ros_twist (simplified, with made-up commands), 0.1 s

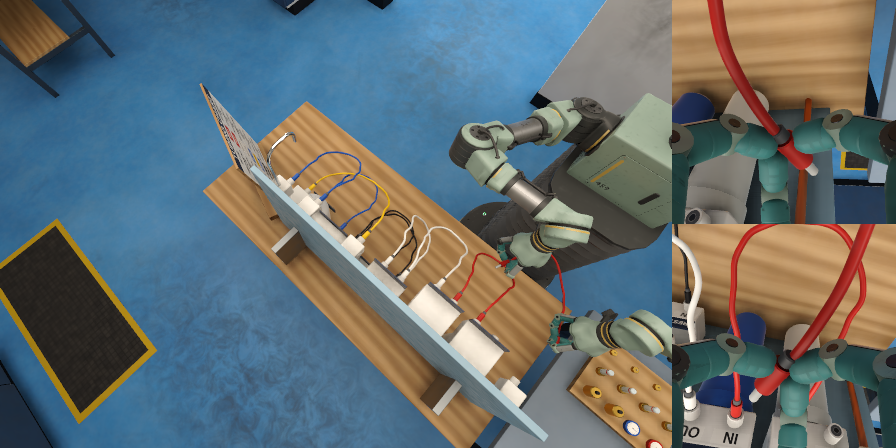R 466 -107 358, 20 -3 -98, 31 95 3, 8, tips 0 -14 133, 8 8 132, -4 10 131. L 525 119 295, 23 -18 -96, -31 92 -24, 8, tips 0 15 133, 9 -8 132, -3 -9 131. Base. Camera 905 -279 1301, -20 -26 -94, -69 73 -5

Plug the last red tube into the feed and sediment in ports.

right_twist: {linear: {x: 0.143, y: 0.162, z: -0.074}, angular: {x: 0.03, y: 0.05, z: 0.52}}
right_gripper: {position: 0.000}
right_thumb: {thumb_x: 0.000, thumb_y: 0.010, thumb_z: -0.010}
right_index: {index_x: -0.015, index_y: -0.010, index_z: -0.015}
right_middle: {middle_x: 0.015, middle_y: -0.010, middle_z: -0.015}
left_twist: {linear: {x: 0.131, y: -0.039, z: 0.017}, angular: {x: -0.12, y: -0.03, z: -0.53}}
left_gripper: {position: 0.000}
left_thumb: {thumb_x: 0.000, thumb_y: 0.000, thumb_z: 0.000}
left_index: {index_x: 0.000, index_y: 0.000, index_z: 0.000}
left_middle: {middle_x: 0.000, middle_y: 0.000, middle_z: 0.000}
cmd_vel: {linear: {x: 0.000, y: 0.000}, angular: {z: 0.00}}
